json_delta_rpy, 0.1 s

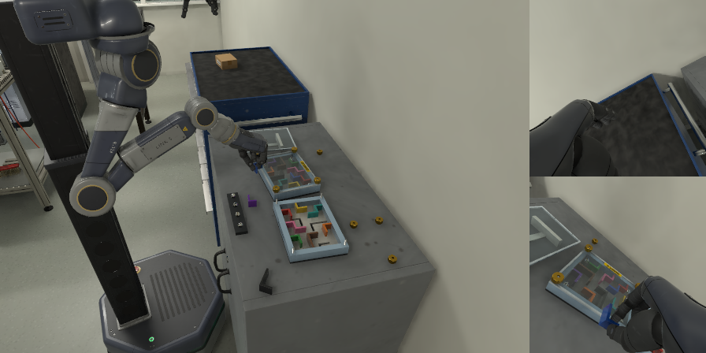R 344 -259 90, 11 -1 -99, 99 -14 11, 0, tips 15 40 124, 16 56 126, 7 44 65, -10 41 58, -21 41 53. L 398 311 383, 0 0 -100, -100 0 0, 96, tips 15 12 123, 21 -106 124, 4 -106 125, -13 -107 122, -28 -104 102. Base. Camera 17 -979 643, 36 72 -60, 90 -44 0

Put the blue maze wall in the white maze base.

{"right": {"position": {"x": 2.3, "y": -5.9, "z": -0.3}, "rotation": {"roll": 0.3, "pitch": 0.0, "yaw": -3.7}}}
